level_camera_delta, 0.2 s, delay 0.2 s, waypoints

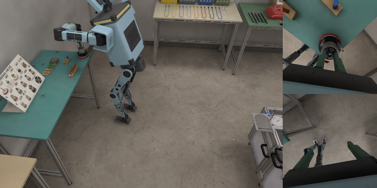R -423 1116 2234, 0 100 -1, 34 1 94, 110. L -632 1178 1918, 0 100 -1, -35 1 94, 26. Base. Camera 2107, -1 70 72, 100 2 0

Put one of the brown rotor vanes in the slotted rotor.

R500500500501500500500 L499476494500501500500 B500500500
